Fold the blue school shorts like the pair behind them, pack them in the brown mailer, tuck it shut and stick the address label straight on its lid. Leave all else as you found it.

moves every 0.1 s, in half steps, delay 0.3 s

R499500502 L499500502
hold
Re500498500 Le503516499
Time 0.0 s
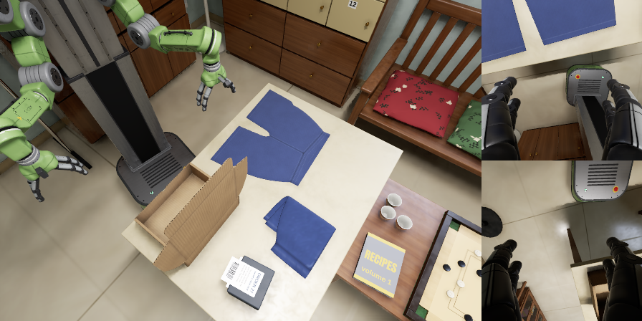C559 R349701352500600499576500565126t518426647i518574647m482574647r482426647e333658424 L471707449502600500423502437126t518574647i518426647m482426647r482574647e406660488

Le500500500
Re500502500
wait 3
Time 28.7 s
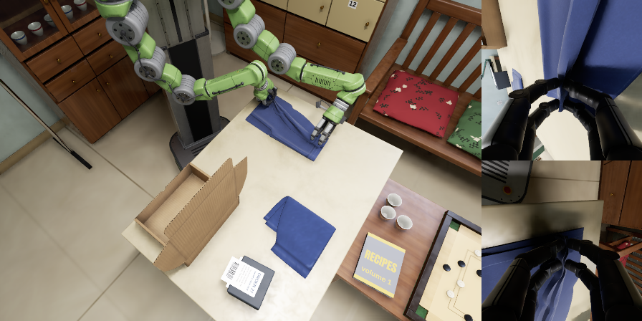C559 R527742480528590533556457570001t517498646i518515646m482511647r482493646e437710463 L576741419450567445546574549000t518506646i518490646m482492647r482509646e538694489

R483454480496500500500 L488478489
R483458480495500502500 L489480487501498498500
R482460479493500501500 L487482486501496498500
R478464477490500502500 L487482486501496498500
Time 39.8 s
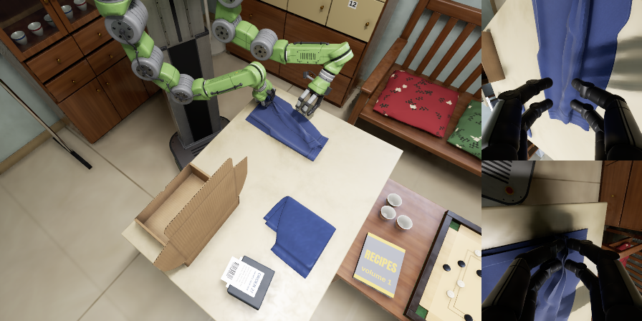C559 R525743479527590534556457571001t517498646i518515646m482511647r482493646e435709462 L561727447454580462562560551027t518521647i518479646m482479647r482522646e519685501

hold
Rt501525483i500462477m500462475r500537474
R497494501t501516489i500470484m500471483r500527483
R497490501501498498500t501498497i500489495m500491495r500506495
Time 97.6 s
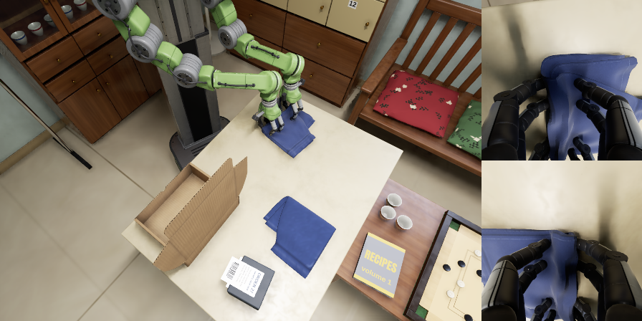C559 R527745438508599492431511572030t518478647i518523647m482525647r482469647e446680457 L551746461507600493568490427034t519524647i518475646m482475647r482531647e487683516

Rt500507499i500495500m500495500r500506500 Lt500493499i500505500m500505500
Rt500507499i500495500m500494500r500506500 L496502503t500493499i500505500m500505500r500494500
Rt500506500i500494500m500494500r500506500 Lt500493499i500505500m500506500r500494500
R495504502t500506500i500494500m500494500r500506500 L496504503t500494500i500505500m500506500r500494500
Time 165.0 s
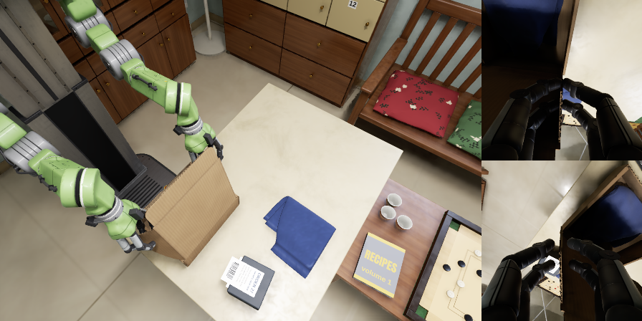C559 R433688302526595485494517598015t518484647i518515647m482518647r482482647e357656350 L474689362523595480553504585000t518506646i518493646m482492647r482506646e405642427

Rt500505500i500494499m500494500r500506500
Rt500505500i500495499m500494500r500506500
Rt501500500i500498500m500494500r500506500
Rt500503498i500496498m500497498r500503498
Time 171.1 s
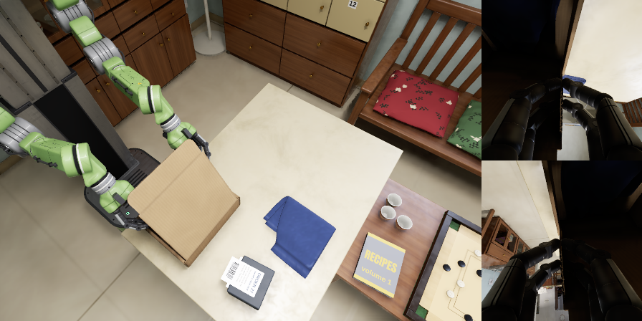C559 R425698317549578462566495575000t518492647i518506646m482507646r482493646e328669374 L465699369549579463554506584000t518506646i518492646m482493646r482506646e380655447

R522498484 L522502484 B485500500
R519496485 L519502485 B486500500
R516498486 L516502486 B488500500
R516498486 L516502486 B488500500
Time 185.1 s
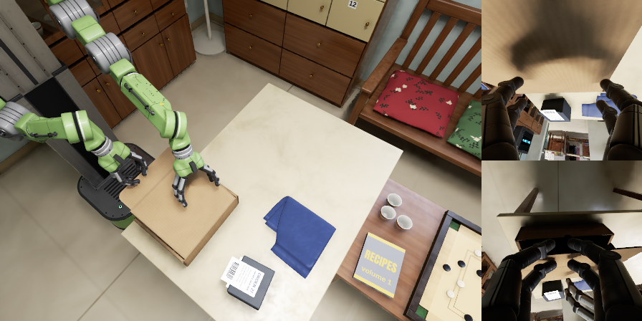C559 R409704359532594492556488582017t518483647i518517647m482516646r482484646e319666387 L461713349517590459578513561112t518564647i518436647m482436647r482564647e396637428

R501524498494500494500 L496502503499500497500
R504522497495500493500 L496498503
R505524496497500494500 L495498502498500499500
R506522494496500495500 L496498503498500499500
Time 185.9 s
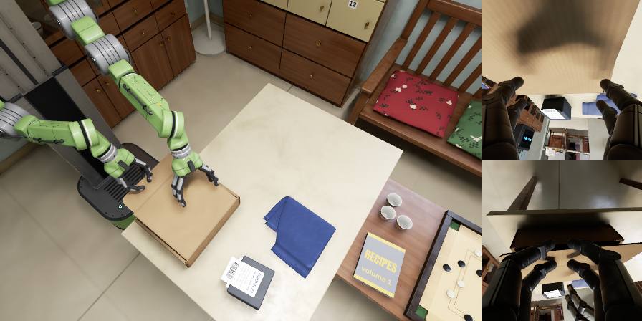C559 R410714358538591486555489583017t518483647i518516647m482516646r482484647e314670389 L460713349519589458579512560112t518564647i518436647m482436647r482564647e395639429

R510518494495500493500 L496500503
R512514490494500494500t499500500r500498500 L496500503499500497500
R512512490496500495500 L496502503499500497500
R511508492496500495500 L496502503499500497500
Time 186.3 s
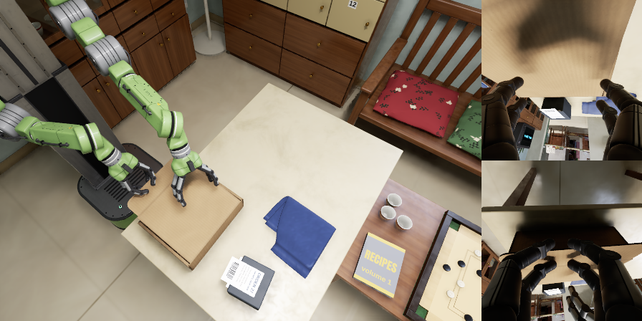C559 R413719356542589482555490583017t519483647i518516647m482516646r482484647e313671390 L460714349520588457579512560112t518564647i518436647m482436647r482564647e393641430

R507506495r500498501
R504504497499500497500 L499498502498500499500
Rr500498501
hold
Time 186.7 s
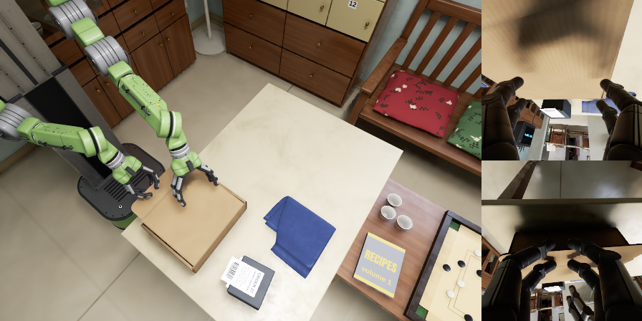C559 R416722354545587479555491583017t518483647i518516646m482516646r482484646e314671389 L460714350522587456579510560112t518564647i518436647m482436647r482564647e392642431

R498498499
hold
R497498501
R495500504i500501500 B502501499
R492500507 B504501499
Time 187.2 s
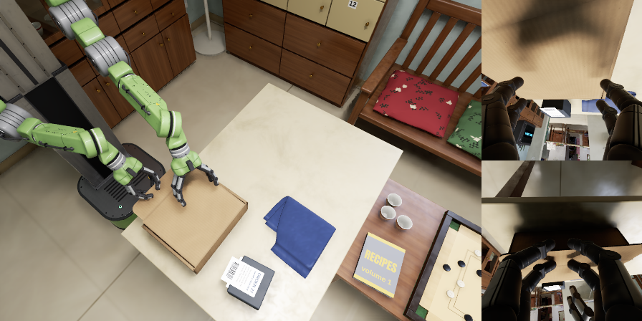C559 R416722354546586479555491583017t518483647i518516646m482516646r482483647e314671389 L460714350522587456579511560112t518564647i518436647m482436647r482564647e392642431

R491500509 B505501498
R491500509i500499500 L499500502 B506501498
R485500510i500499500 B508502497
R484500514500498500500 B510503497
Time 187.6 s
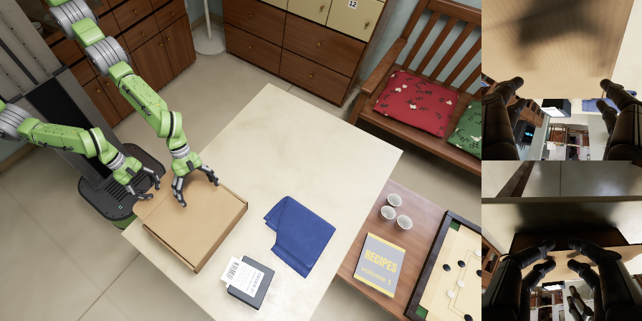C559 R416722354546586478555491583018t518483647i518517647m482516646r482483647e314671389 L461714349522587456579511560112t518564647i518436647m482436647r482564647e393642431

R483500516 B511503496
R482500517r500500501 B512503496
R480500517500498500500r500501500 B513503496
R479500518 B513503496
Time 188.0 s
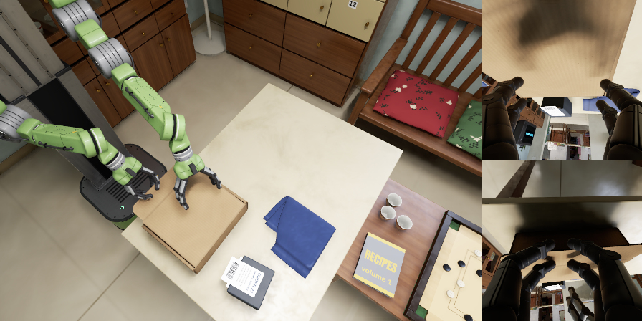C559 R416722354546586478555491583017t518483647i518516646m482516646r482482647e313672389 L463714346522587455580511559112t518564647i518436647m482436647r482564647e396642429

R478498520500498500500 B514504495
R475498521r500501499 B515504495
R474500523500498500500 B516504494
R474500523500498500500 B516504494
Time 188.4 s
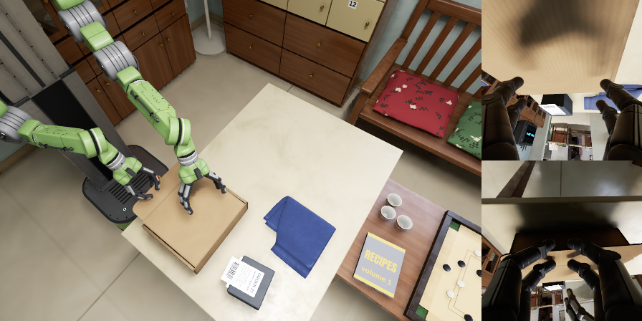C559 R416722354546586478555491583017t518483647i518516646m482516646r482483647e313673389 L467715342521587455581511558112t518564647i518436647m482436647r482564647e400642426

R473500522500498500500 B517504494
R473498522500498500500 B517504495
R474498523500498500500 B517504494
R474500523500498500500 B517505494
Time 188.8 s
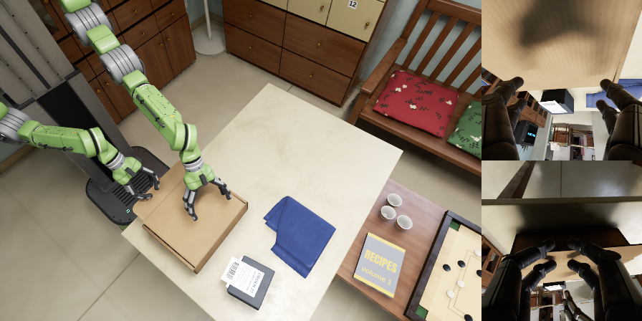C559 R416722354546586478556491583017t518483647i518516646m482516646r482484646e313673388 L471715337520587455582511557112t518564647i518436647m482436647r482564647e406642422

R474500523500498500500 B516504494
R474500523500498500500 B516504495
R474498523500498500500 B515504495
R475498521500498500500 B515504495
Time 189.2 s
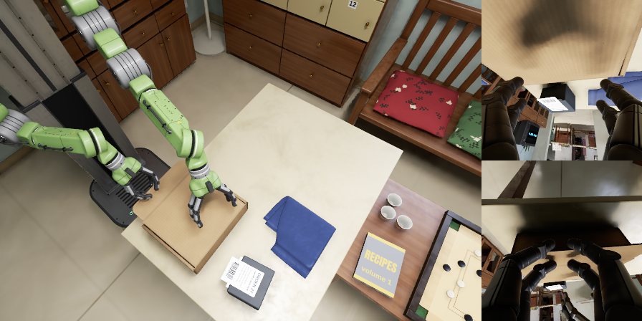C559 R415722353546586478556491582017t518483647i518516646m482516646r482484646e312674387 L476714331519587455583511555112t518564647i518436647m482436647r482564647e412642417

R479500518500498500500 B514503495
R479500518500498500500 B514503496
R480498517500498500500 B512503496
R481498515500498500500 B511503496
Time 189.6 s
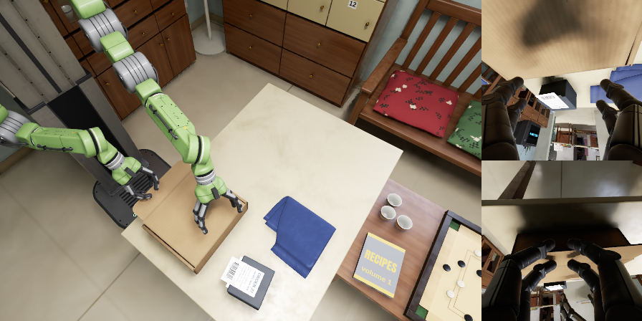C559 R415722353546586478556492582017t518483647i518516646m482516646r482484646e312674385 L480714326519587454583511554112t518564647i518436647m482436647r482564647e418642413

R484498514 B510503496
R486500513 B509503497
R489500512 B507502498
R491498509500498500500 B506501498
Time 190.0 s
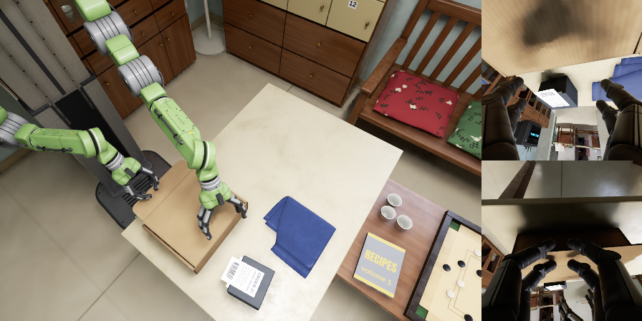C559 R415722353546586478556492582017t518483647i518516646m482516646r482484646e311673384 L484715322518587454584511553112t518564647i518436647m482436647r482564647e423642409

R492498507 B504501498
B503501499
R496500503
hold
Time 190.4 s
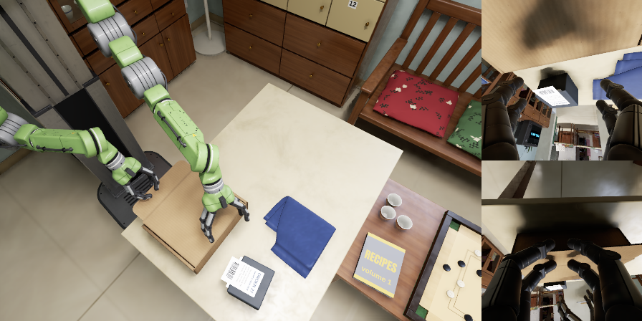C559 R415722353546586478556492583017t518483647i518516646m482516646r482484646e311673383 L486715319518587454584511553112t518564647i518436647m482436647r482564647e425642407

hold
hold
L498500504503496499500
L499502506503490499500
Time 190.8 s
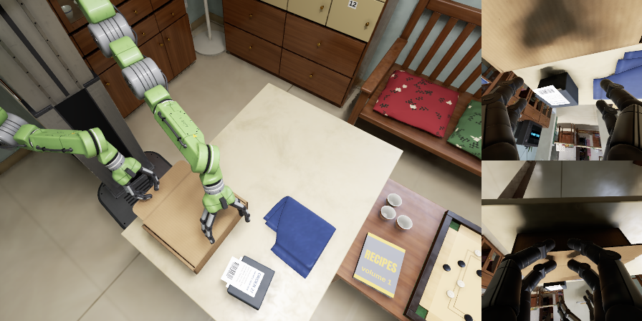C559 R415722353546586478556492583017t518483647i518516646m482516646r482484646e311673383 L486714319518587454584511553112t518564647i518436647m482436647r482564647e426642406

L499504511505482498500
L499508515508478498500
L499512515508476498500
L500516513508476498500
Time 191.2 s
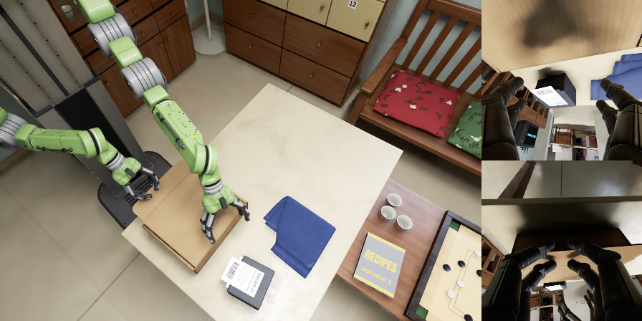C559 R415722353546586478556492583017t518483647i518516646m482516646r482484646e311673383 L486715320520588456582510557112t518564647i518436647m482436647r482564647e426642406

L501518512508476498500
L502520510508478498500
L502524508507482499500
L502524508504486500500
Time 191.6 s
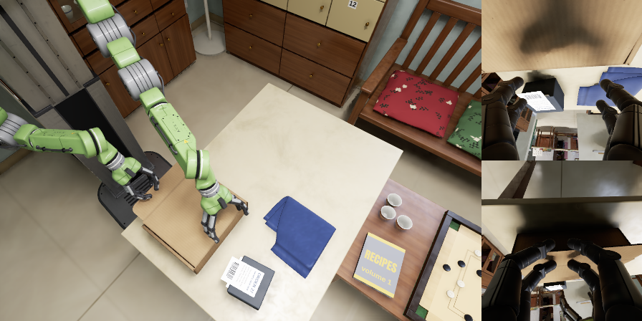C559 R415722353546586478556492583017t518483647i518516646m482516646r482484646e311673383 L487718323528590466571505570112t518564647i518436647m482436647r482564647e424642405

L502520508
L501516507502498501500
hold
hold
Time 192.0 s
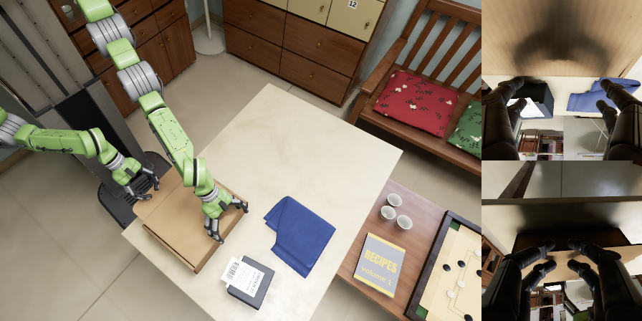C559 R415722353546586478556492583017t518483647i518516646m482516646r482484646e311673383 L487724325532591473562501579112t518564647i518436647m482436647r482564647e424641401

hold
L497502501
L497506501
L498510504
L498514504
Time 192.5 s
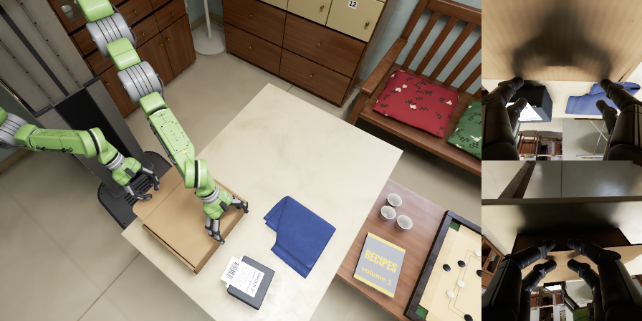C559 R415722353546586478556492583017t518483647i518516646m482516646r482484646e311673383 L488725325532591474562501579112t518564647i518436647m482436647r482564647e425640400

L497516505
L497518505
hold
hold
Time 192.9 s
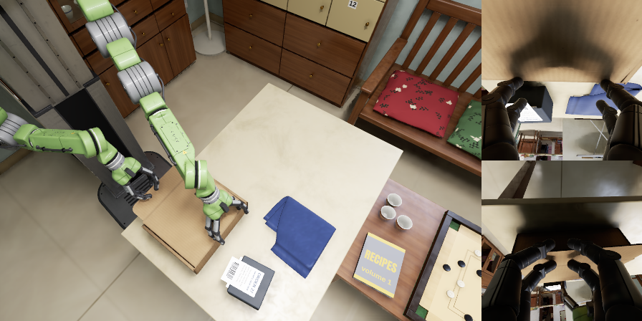C559 R415722353546586478556492583017t518483647i518516646m482516646r482484646e311673383 L488726324532591473562501579113t518564647i518435647m482436647r482564647e426640399

L497516505t501499500
hold
Li500501500
L497516505501500498500
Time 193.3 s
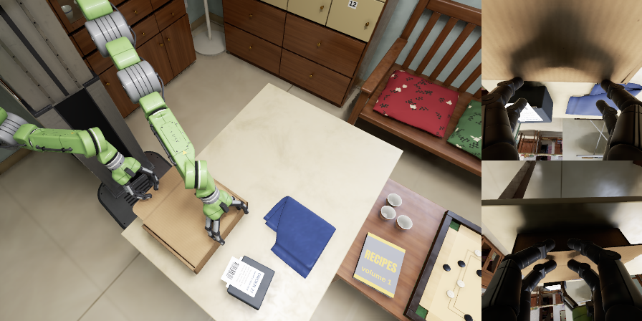C559 R415722353546586478556492583017t518483647i518516646m482516646r482484646e312673383 L488726324532591473562502579113t518565646i518436647m482436647r482564647e426639399

Lt501498501
hold
hold
R502504501498500499500
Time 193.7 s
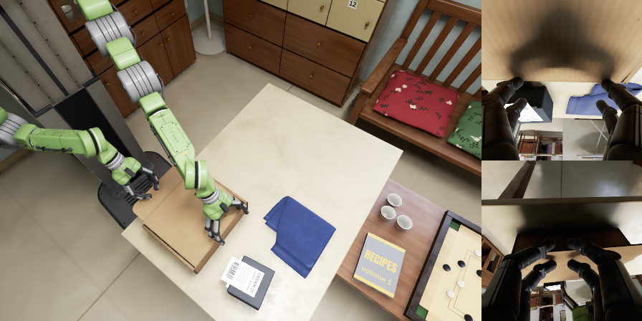C559 R415722353546586478556492583017t518483647i518516646m482516646r482484646e312673383 L488726324532591473562501579114t518565646i518436646m482436647r482564647e426639399

R502512501495500497500
R502518501493502496500 Lt500497501i500501501
R499524502492502494500
R502524501490502493500r500499501
R500522500489502492500
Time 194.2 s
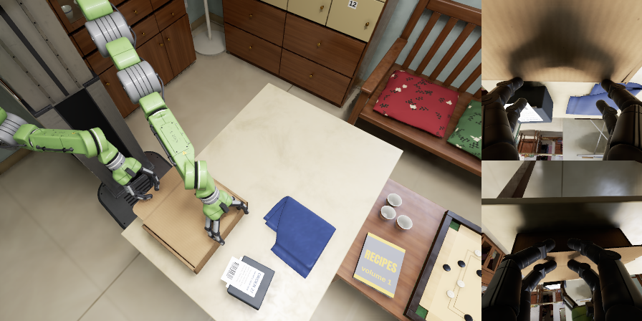C559 R415724353547585476556493583017t518483647i518516646m482516646r482484646e311673383 L488726324532591474562501579114t519565646i518436646m482436647r482564647e426639399

R502520501488502489500 L497514505t501497501
R499522502489502487500
R499520502489502487500 Lt501497501i500502501
R499518502487502486500 L497514505
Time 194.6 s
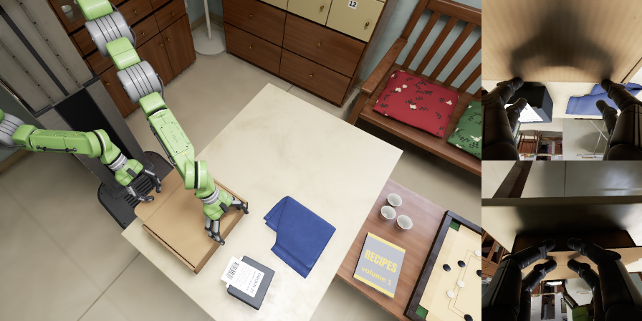C559 R416728353551580469557496582017t518483647i518516646m482516646r482484646e308673383 L488726324532591474562501579114t518565646i518435646m482436647r482564647e426639399

R499518502487502486500
R502518501489500487500 Lt500496501
R502518501489502487500r500498501 L497516505
R502520501489502487500
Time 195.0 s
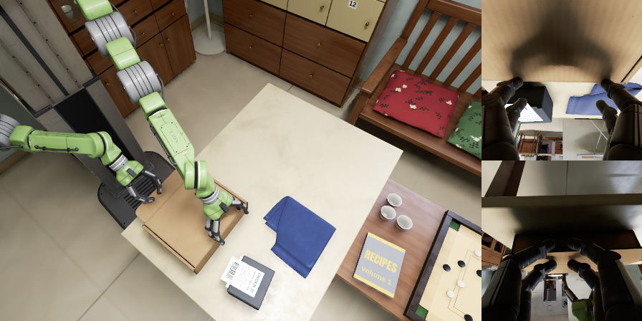C559 R416731353558571461558498581017t518483647i518516646m482516646r482484646e305673382 L488726324532591474562501579114t519564647i518435646m482436647r482564647e426639399

R503520499489502487500 Li500503502
R504520497490502488500
R504520497489502490500
R505520496489502490500 Li500503501
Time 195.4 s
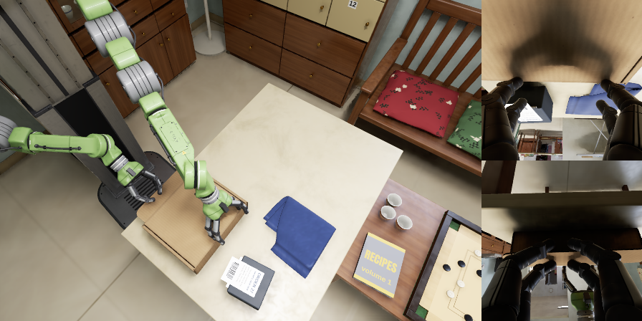C559 R416733353564561454559499581017t518483647i518516646m482516646r482483646e303673380 L488726325533591473562501579113t518564647i518435646m482436647r482564647e426639399

R505518496490502488500m500501501
R505512496492502489500r500499502
R506502497495500493500 Lt501496501
R507490495497500496500 Li500503500
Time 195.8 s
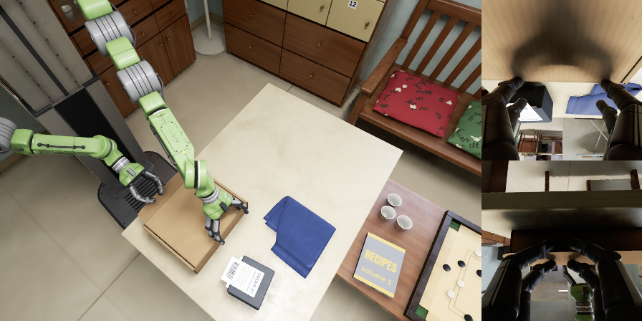C559 R417735353569550448560501580017t518483647i518516646m482516646r482483646e303674379 L488726325532591473562501579113t518564647i518435647m482436647r482564647e426639399

R507482495498500499500m500502501
R507480495498502499500
R507478495m500501500 Li500504501
R506476497499500497500m500500499r500500499
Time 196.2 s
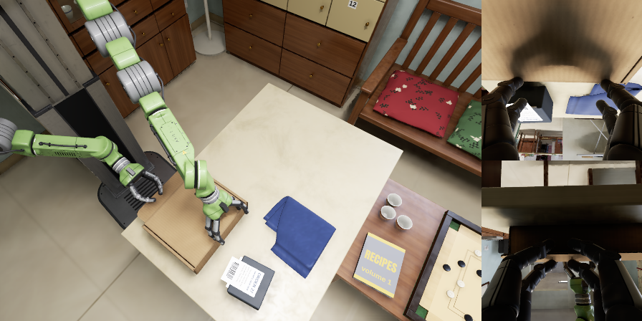C559 R417734353572544446560501580017t518483647i518516646m482516647r482484647e303674379 L488726325532591473562501579113t518564647i518435647m482436647r482564647e426639399

R505474496m500499499r500501499
R504476493
R503478495
R504476497498500499500t501500500
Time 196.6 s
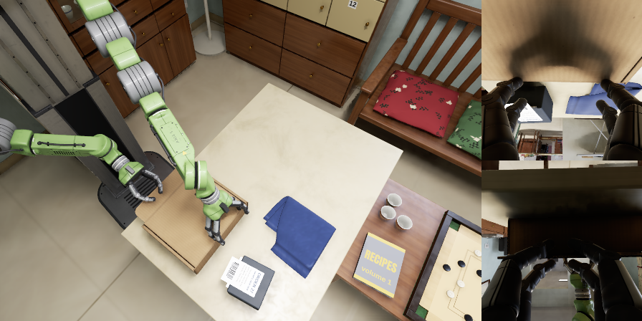C559 R418729352572542445560501580017t518483647i518516646m482517647r482483647e303674379 L488726324532591474562501579114t519564647i518435646m482436647r482564647e426639399

R506478497
R506478497 Li500505501
R506478497 Lt501496500
R506478497t499500500
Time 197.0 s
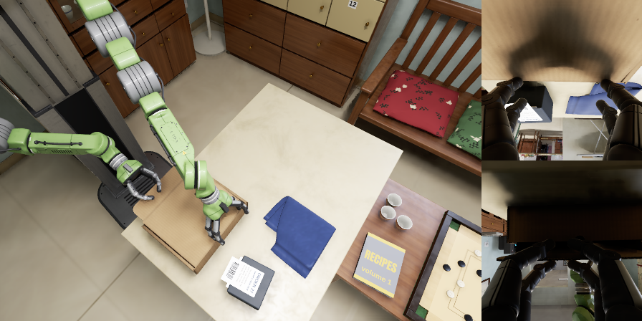C559 R419724351572542445560501580017t519483647i518516646m482517646r482483647e301673379 L488726324532591474562501579114t519564647i518435646m482436647r482564647e426639399

R507478495 Lt501495501i500505502
R507480495i500501500 L496516507
R506484497
R505490498
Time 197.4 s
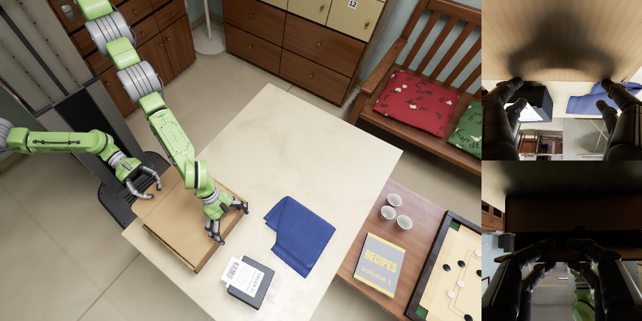C559 R420720350573542445560501580017t519483647i518516646m482517646r482483647e301673379 L488726324532591473562501579114t519565646i518435646m482436647r482564647e426639399

R503494499 Lt500495501
Li500506502
hold
hold
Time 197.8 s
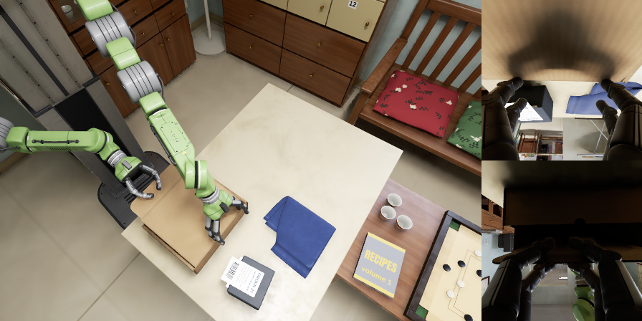C559 R421717349572542445560501580018t518483647i518517647m482517646r482483647e301673379 L488726324532591473562501579114t519564646i518435646m482436647r482564647e426639399

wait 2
R503502499t501500500
hold
Lt501495502
Ri500499500
Rt499500500 Lt501494502
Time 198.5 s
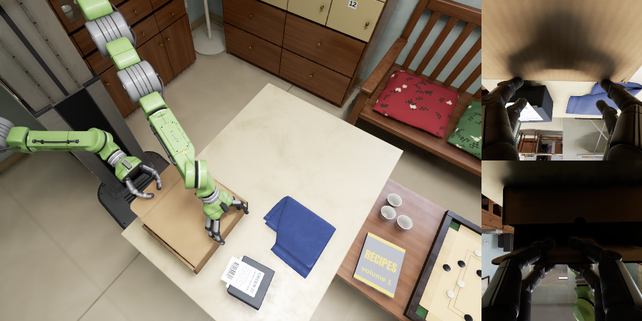C559 R421717349573542445560501580018t519483647i518517647m482517646r482483647e301673380 L488726324532591473562501579113t518564646i518435647m482436647r482564647e426639399

Li500506501
L496516507t501494501
L496514507
L496512507
L496510507i500507502
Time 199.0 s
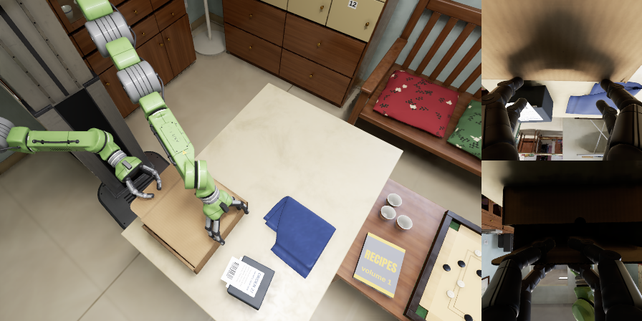C559 R421717349572542445560501580017t518483647i518516646m482517646r482483647e301673380 L488726324532591473562501579113t518564647i518436647m482436647r482564647e426639399

hold
hold
hold
R503494499 Lt501495500
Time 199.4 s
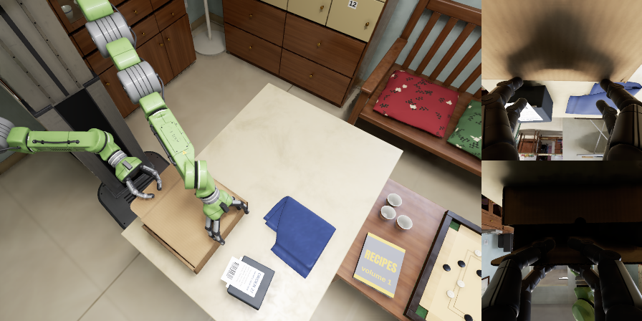C559 R422717349572542445560501580017t518483647i518516646m482517646r482483647e301673380 L488726324532591474562501579113t518564647i518435646m482436647r482564647e426640399

R506488497 L494508506
R510480494 Li500508501
R511476492 L496510507
R513472493 Lt500498500i500507501
R513472493501500498500t501500500 L496510507t500498501
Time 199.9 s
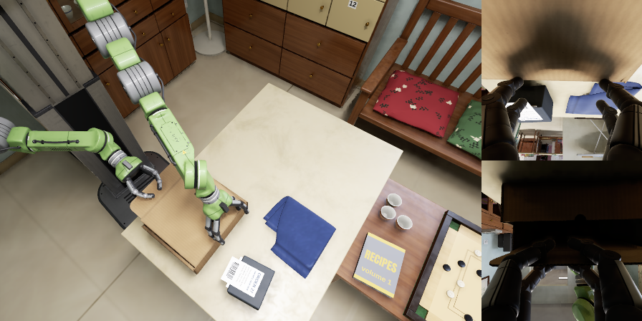C559 R422716349572542445560501580017t518483647i518516646m482517646r482483647e302673380 L488725324532591473562501579110t519562647i518436647m482436647r482564647e426640399

R514472491
R514472491 Lt501499501i500505501
R514472494498500499500
R514472494i500501500 Li500504501
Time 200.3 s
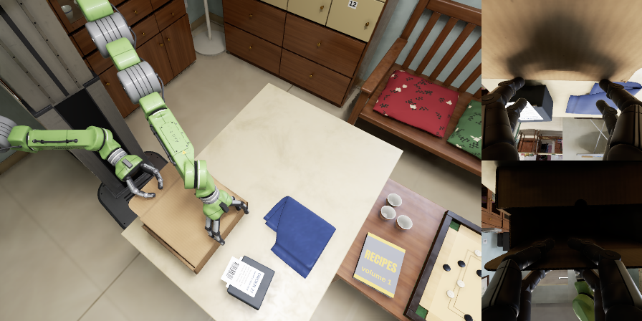C559 R425710347573542445560500580017t519483647i518516646m482517646r482483647e303673380 L488725324532591473561501579109t518562647i518438647m482436647r482564647e426640399

R513474493498502499500t499500500 Lt501499500
R510474494 Li500503501
R507480495 Lt501500500
R505486498 L495510509i500502501
